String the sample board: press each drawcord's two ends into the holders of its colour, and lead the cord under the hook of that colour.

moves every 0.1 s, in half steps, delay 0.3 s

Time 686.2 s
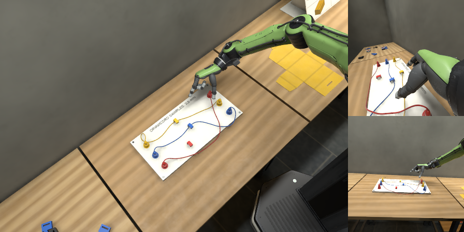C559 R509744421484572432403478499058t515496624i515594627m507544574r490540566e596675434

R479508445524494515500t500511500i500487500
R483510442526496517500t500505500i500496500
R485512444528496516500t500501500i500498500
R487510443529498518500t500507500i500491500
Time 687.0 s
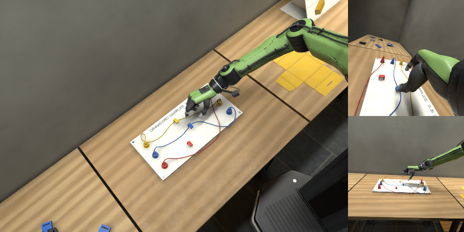C559 R500748395469588464412459477023t515519624i515571625m507544574r490540566e598680432

R497514443531502511500t500504500
R499514443533502509500t500505500i500495500
R499516443534502507500t500505500i500495500
R499518443535500502500t500505500i500495500
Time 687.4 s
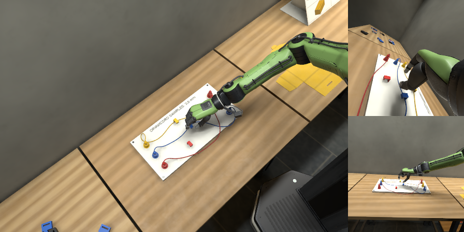C559 R499751385460590483415457469017t515523625i516566626m507544574r490540566e600688428

R500518445534500498500t499505500i500495500
R498516447531498493500t500505500i501495500
R499516451531496491500t500505500i501495500
R502516454528492490500t500505500i501494500
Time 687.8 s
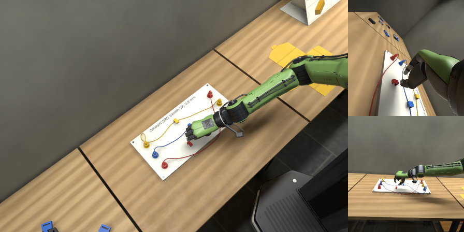C559 R499755373457590507416463460008t515529625i516560626m507544574r490540566e604704415

R502514456526492488500t500505500i500495500
R503512458524492486500t500505500i500496500
R503510460521490485500t500505500
R502508465517490486500t500505500
